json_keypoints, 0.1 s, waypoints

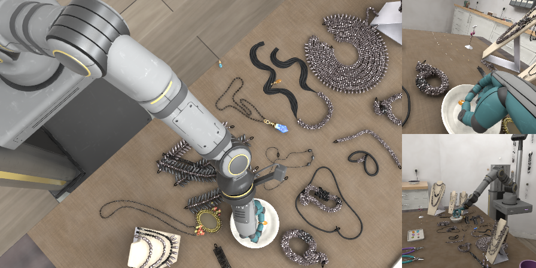R 175 -569 34, 27 -38 -89, -81 -58 0, 0, tips 15 31 91, 16 45 92, 6 37 56. Camera 113 -455 974, 10 11 -99, 73 -68 0
{"arm": {"points": [141.9, -524.2, 139.9, 182.6, -563.5, 33.6, 166.4, -575.2, 33.6], "thumb": [14.8, 31.5, 90.7], "index": [15.7, 45.3, 92.2], "middle": [5.6, 37.0, 56.2]}}

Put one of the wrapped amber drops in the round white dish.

{"arm": {"points": [142.2, -525.1, 120.5, 183.3, -564.3, 14.2, 166.3, -576.5, 14.2], "thumb": [15.2, 34.9, 88.5], "index": [16.1, 42.2, 90.4], "middle": [5.5, 37.1, 56.4]}}
